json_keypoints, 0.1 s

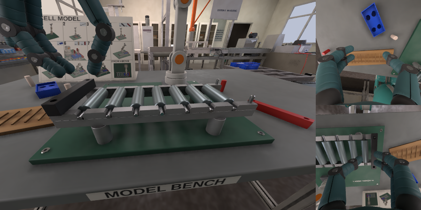R 347 136 112, -1 3 -100, -18 98 3, 25, tips 0 -22 145, 12 20 146, -12 20 146. L 447 411 148, -2 3 -100, 26 -96 -3, 67, tips 0 43 145, 12 -42 147, -12 -41 147. Base. Head 3 30. Camera 188 6 138, 87 5 -50, 6 -100 0
{"right": {"points": [347.2, 132.0, 232.0, 350.6, 113.8, 111.2, 342.6, 158.5, 112.8], "thumb": [0.0, -22.2, 145.4], "index": [11.5, 20.4, 146.1], "middle": [-11.5, 20.1, 146.2]}, "left": {"points": [449.8, 408.2, 268.1, 458.4, 369.2, 146.8, 435.2, 453.5, 149.6], "thumb": [0.0, 43.1, 145.3], "index": [11.5, -41.5, 146.6], "middle": [-11.5, -41.3, 146.6]}, "base": [0.0, 0.0, 0.000], "head": [0.060, 0.522]}

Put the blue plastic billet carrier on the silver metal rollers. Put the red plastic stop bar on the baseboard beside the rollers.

{"right": {"points": [355.3, 87.6, 239.3, 359.5, 69.5, 118.6, 349.3, 113.9, 120.2], "thumb": [0.0, -21.7, 145.4], "index": [11.5, 19.9, 146.1], "middle": [-11.5, 20.3, 146.3]}, "left": {"points": [488.0, 410.9, 232.8, 507.2, 377.7, 110.9, 462.0, 453.1, 115.0], "thumb": [0.0, 43.3, 145.3], "index": [11.5, -42.1, 146.5], "middle": [-11.5, -41.7, 146.6]}, "head": [0.059, 0.520]}
